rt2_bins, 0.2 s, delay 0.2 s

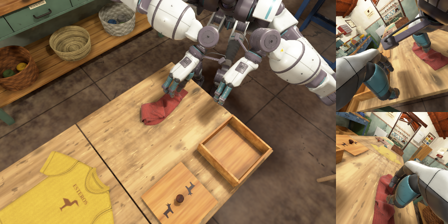R 744 -23 83, 23 -11 -97, 88 -40 26, 26, tips 21 35 153, 30 81 154, 6 81 154. L 685 170 112, 17 -4 -98, -96 21 -18, 60, tips 21 -18 153, 30 -99 154, 5 -98 154. Camera 1263 168 855, -46 -19 -87, -45 89 4

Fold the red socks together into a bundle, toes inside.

0 124 126 128 130 133 134 199 128 128 128 128 128 128 128 128 128 128 128 128 128 128 128 127 128 128 128 128 128 128 128 128 128
